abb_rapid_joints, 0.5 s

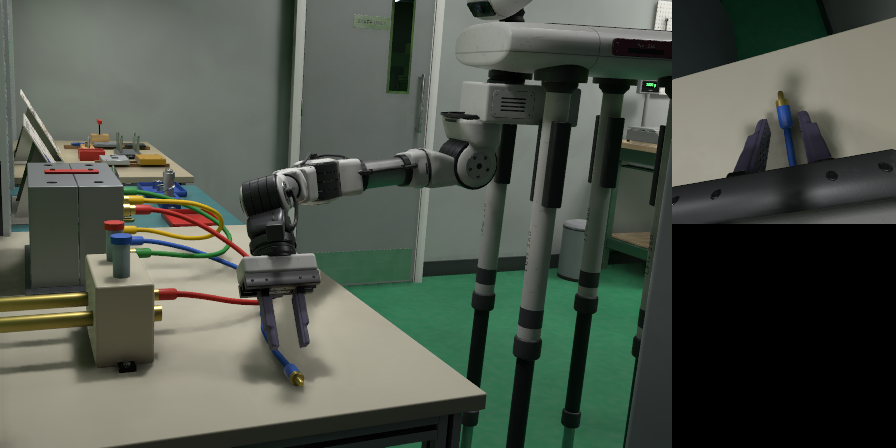R joints -14 83 -82 66 -80 61 -31, 646 595 902, -17 59 -79, 96 27 -1, 33. Torso joints 611. Base. Camera 698 1577 1281, -11 -97 -21, -99 10 6
MoveAbsJ [-13.6,83.4,-81.9,65.9,-80.5,61.3,-31.1], vmax, fine, tool0;
g_MoveTo 33.5;
Set_torso [610.7];
Set_base [0.0,0.0,0.0];

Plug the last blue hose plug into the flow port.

MoveAbsJ [-16.3,80.7,-83.2,62.5,-81.5,58.8,-32.8], vmax, fine, tool0;
Set_base [0.2,0.0,0.0];
